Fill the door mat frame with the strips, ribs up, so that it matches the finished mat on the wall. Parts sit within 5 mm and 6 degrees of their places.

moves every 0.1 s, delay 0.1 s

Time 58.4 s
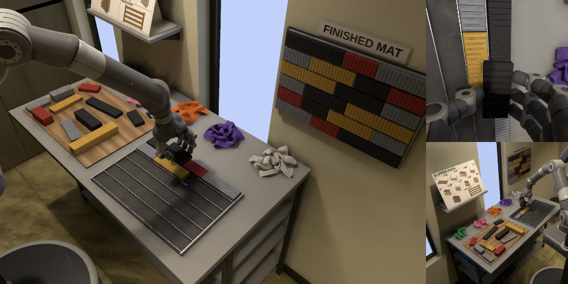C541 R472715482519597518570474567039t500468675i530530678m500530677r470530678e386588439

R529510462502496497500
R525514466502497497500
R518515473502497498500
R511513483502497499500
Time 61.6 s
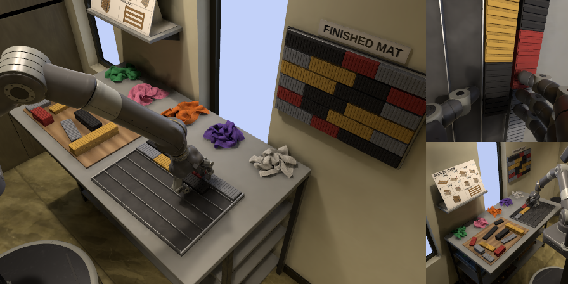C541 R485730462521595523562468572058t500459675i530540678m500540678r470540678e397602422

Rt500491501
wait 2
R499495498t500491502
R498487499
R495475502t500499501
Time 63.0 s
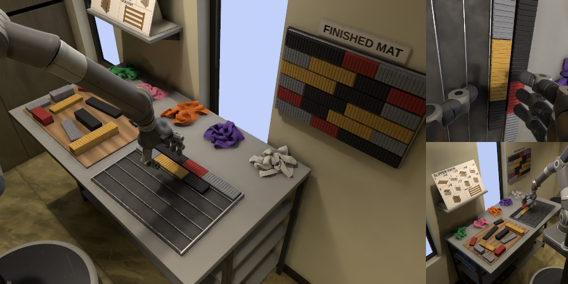C541 R456714478519596521563472572060t500457676i530540678m500540678r470540678e379581431

R454501525498499502500
R454501526
R454499526499500502500
R454499526498500502500
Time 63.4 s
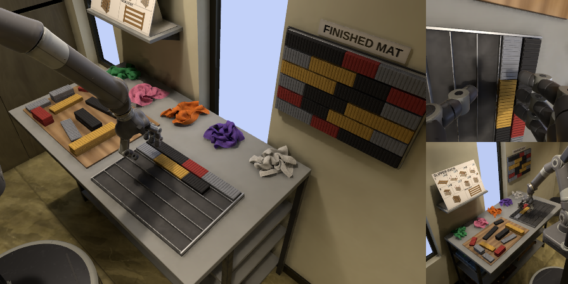C541 R436714490517597519563474573060t500457676i530540678m500540678r470540678e369575439

R454501527
R454501527499500502500
R453500526498500502500
R453499526
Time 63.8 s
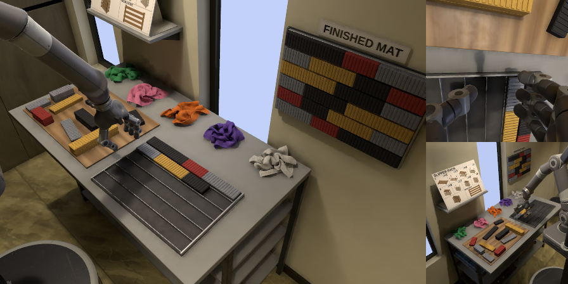C541 R415714502515597517564477573060t500457676i530540678m500540678r470540678e359571447

R453499526499500501500
R453498525499500502500
R453499525498500502500
R454499527
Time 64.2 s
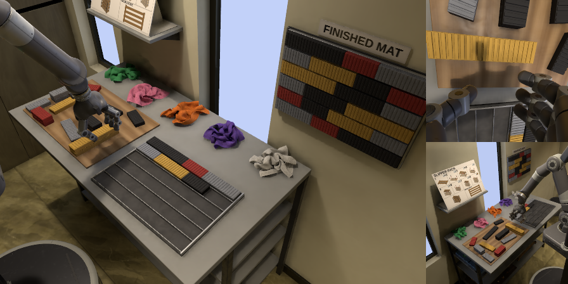C541 R394714513514598515565480574060t500457676i530540678m500540678r470540678e349568454

R454500529499500502500
R454500528499500502500
R455500526498499502500
R454501526
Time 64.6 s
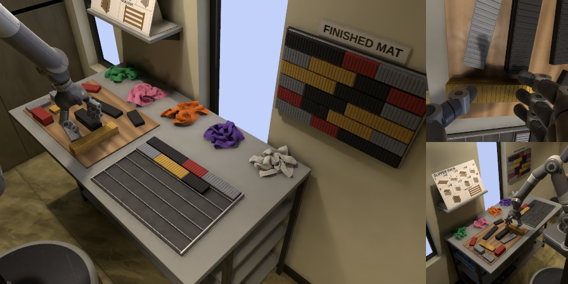C541 R373713526512598513565483574060t500457676i530540678m500540678r470540678e340567460

R454502527499500501500e489504515
R452501526499500502500e489504514
R452499526499500502500
R452499525
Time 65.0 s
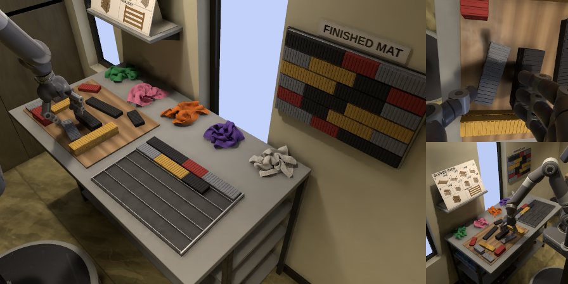C541 R352714538510599510565486574060t500457676i530540678m500540678r470540678e334569467

R453500526499500501500
R454500526499500502500
R456500525499499502500
R461501522499499502500
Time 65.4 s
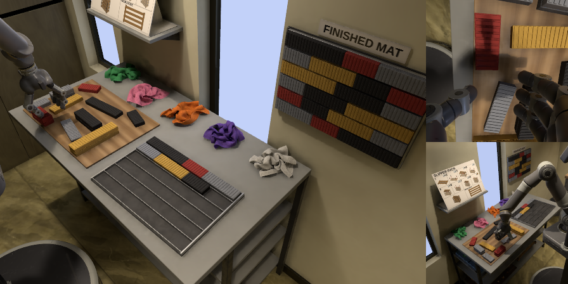C541 R332714549508599508566488575060t500457676i530540678m500540678r470540678e327572475

R467503518
R477503512499500501500
R486502508
R493501503
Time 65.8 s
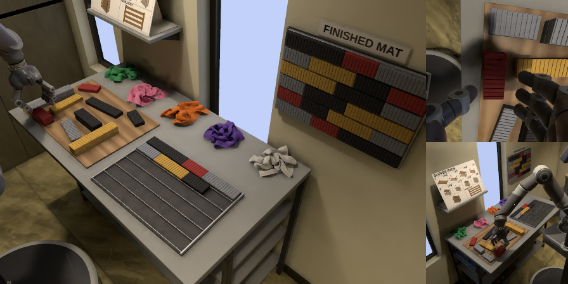C541 R319715556507600506565491575060t500457676i530540678m500540678r470540678e322575482

hold
hold
hold
R500510501
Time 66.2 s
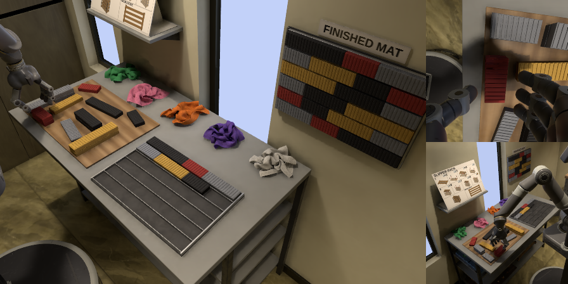C541 R318715557506600506565491575060t500457676i530540678m500540678r470540678e322576483

R500519501
R501522500500499500500
R501518500t500504500i500496500m500496500r500495500
R500511499t500512500i500488500m500488500r500488500
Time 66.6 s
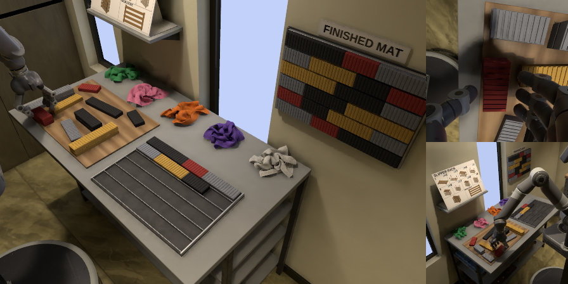C541 R318723557506600506565491576060t500457676i530540678m500540678r470540678e322579487

R500505499t500512500i500488500r500488500
R500502499t500502500i500499500m500499500r500498500
Rt500509498i500496499m500497499r500496499
Rt500517495i500492498m500492498r500491497
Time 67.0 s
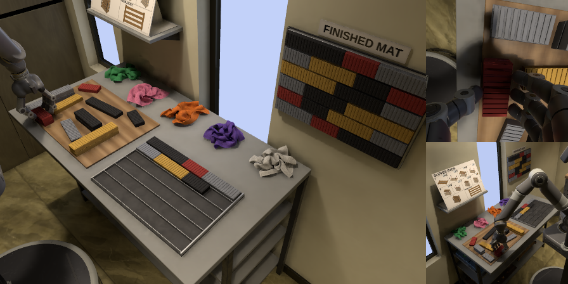C541 R318725557506600507565491576044t500465676i530532678m500532678r470531679e322580489

Rt500525492i500486497m500486497r500486496
R500499500r500486496
R501494500t500523492i500486496m500487497r500486496
R503487499
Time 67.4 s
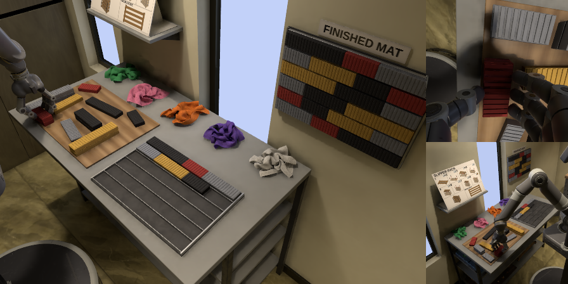C541 R318725557506600507565491576038t500468675i530531678m500530678r470530678e322580488

R510480494t500522493i500487497m500488497
R519476488501500500500t500521493r500487497
R531482480
R541490474
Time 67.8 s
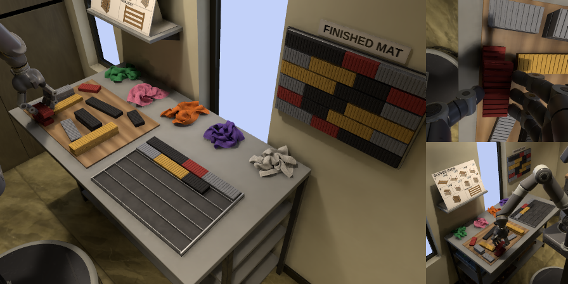C541 R324716553506599508565490576038t500468675i530530678m500530678r470530678e324575482

R546496473501501499500
R546498474t500520494i500488497
R546499474500500499500m500489498r500488497
R546499474501500499500
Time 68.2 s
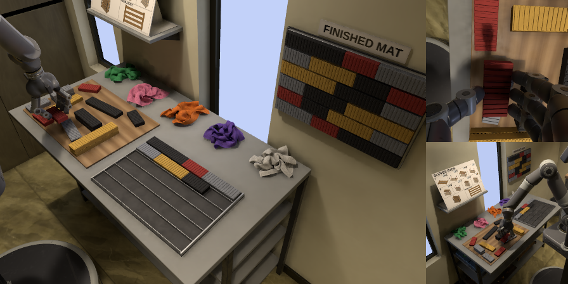C541 R344714541507599509565488575038t500468675i530530678m500530678r470530678e330570472

R546500473501500499500t500519494m500489497
R545501472500500498500
R545502473500501498500
R546501475501501499500
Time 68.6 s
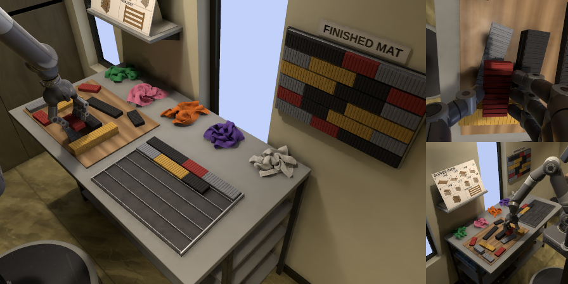C541 R364715529509599510565486575038t500468675i530530678m500530678r470530678e337568464

R546499473501500499500
R546499472
R546499473501500499500
R546500474501501498500t500518494i500489497m500490497r500489497
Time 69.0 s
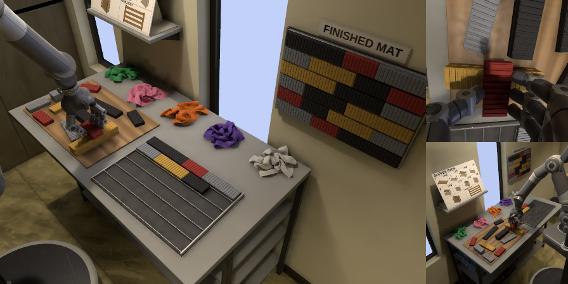C541 R385715517510599512565484575038t500468675i530530678m500530678r470530678e345568458

R547500473
R547499472501500499500
R546499473501500499500
R545499473501500498500
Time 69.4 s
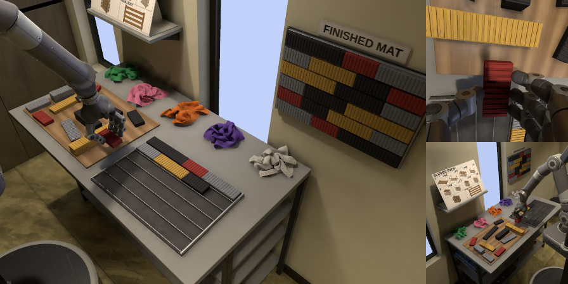C541 R406714505512598514565482574038t500468675i530530678m500530678r470530678e353569451

R545499473
R545500473501501499500
R546500472
R546500472501500499500
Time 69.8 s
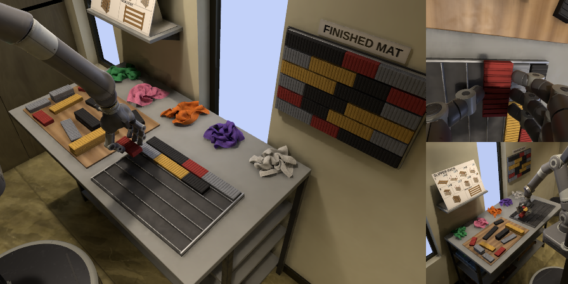C541 R426714492513598515565480574038t500468675i530530678m500530678r470530678e362572445

R546500473501500498500
R545500474501500498500
R545500474501500498500
R545500473501501499500
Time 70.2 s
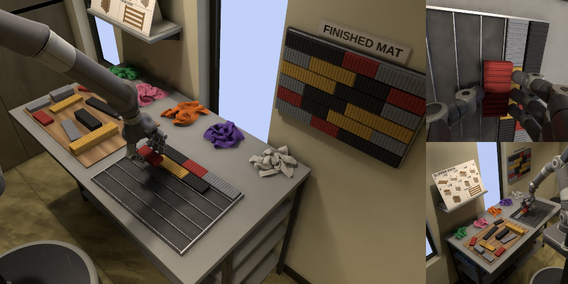C541 R446714480515598517564478574038t500468675i530530678m500530678r470530678e372577437

R545501474501501499500
R546501474501500498500
R545501473501500498500
R544500472
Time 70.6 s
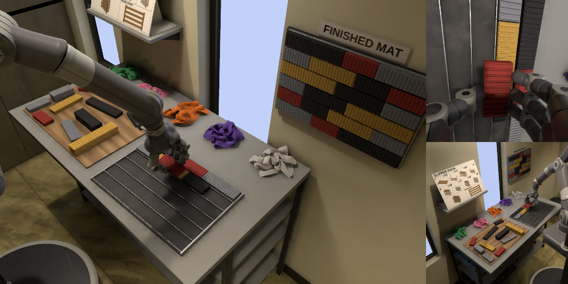C541 R467715468516597518564476573038t500468675i530530678m500530678r470530678e382584431

R545500472501500498500
R546502472502500498500
R546505473
R545508474501501498500
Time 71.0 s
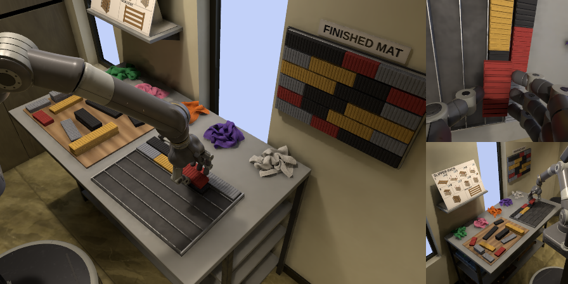C541 R487716456517597520564474572038t500468675i530530678m500530678r470530678e392595424

R538512478501501498500
R529514482
R520512488501500498500
R512509493
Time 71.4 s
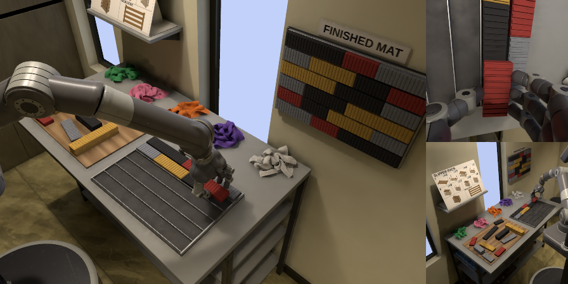C541 R502721446518596521564472572038t500468675i530530678m500530678r470530678e402609420

R505504497
R501501499
hold
hold
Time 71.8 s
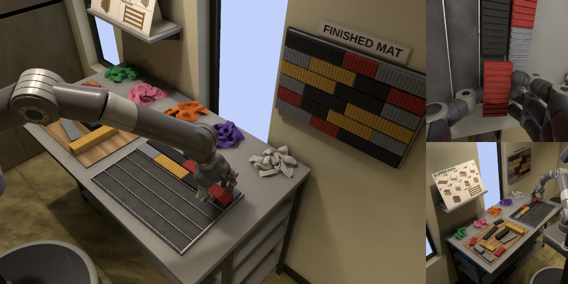C541 R505723445519596521564471572038t500468675i530530678m500530678r470530678e403613419

R499507500
R499514500501500499500
R498517501
R498514501
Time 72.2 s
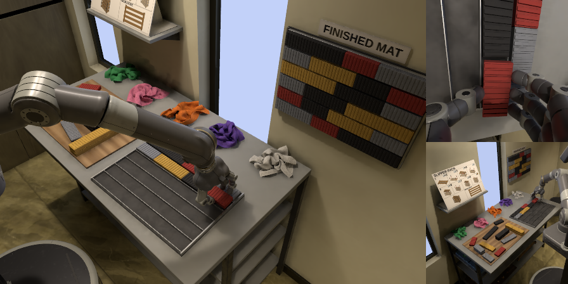C541 R504727445520595522563470571038t500468675i530530678m500530678r470530678e404614418

R497508501
R497503499t500518495i500491498m500491498r500489497
Rt500513496r500492498
Rt500510497i500492498m500493498
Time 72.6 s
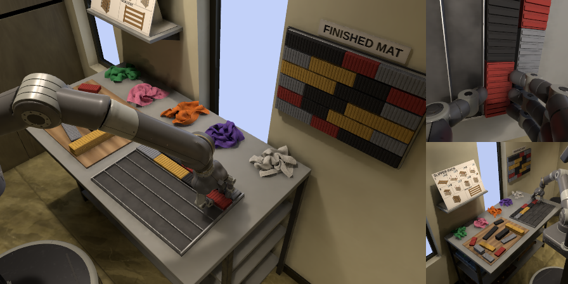C541 R503730445520595522563470571031t500473674i530527678m500528677r470527678e404615417

R500500500t500508498i500493498m500493498r500493498
Rt500506499i500494499m500494499
Rt500504499i500496499m500496499r500496499
R500500500t500502500i500499500m500499500r500499500
Rt500500499i500501500m500501500r500501500
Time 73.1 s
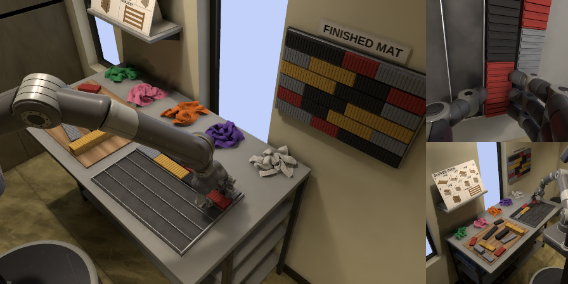C541 R503730445520595522563470571031t500473674i530527678m500527678r470527678e404615417

R500501500t500499500i500503500m500503500r500503500
Rt500497500i500504500m500504500r500504500
R500500500t500496500i500505500m500505500r500505500
Rt500486501i500511500m500510500r500511500
